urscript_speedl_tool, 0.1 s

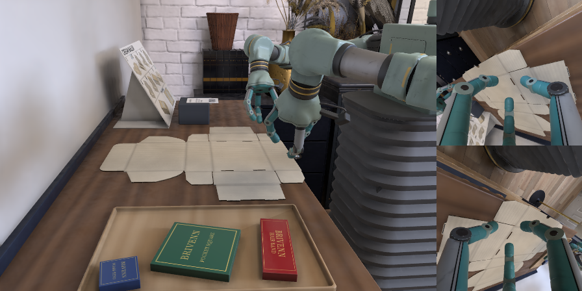R 142 309 1135, 3 88 -47, 6 -47 -88, 45, tips 0 -30 146, 26 15 147, -26 15 147. L 163 269 776, -3 88 47, 5 47 -88, 44, tips 0 30 146, 26 -15 146, -26 -15 147. Base. Camera 370, 0 34 94, 100 -1 0

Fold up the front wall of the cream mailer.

speedl(in_tool([0.000, -0.025, 0.075, 0.00, 0.00, 0.00]), a=5) # right
rq_move(174) # right
set_thumb([0.000, 0.000, 0.000]) # right
set_index([0.000, 0.000, 0.000]) # right
set_middle([0.000, 0.000, 0.000]) # right
speedl(in_tool([0.007, 0.059, 0.158, 0.00, 0.00, 0.00]), a=5) # left
rq_move(174) # left
set_thumb([0.000, 0.000, 0.000]) # left
set_index([0.000, 0.000, 0.000]) # left
set_middle([0.000, 0.000, 0.000]) # left
set_base([0.000, 0.000, 0.00])
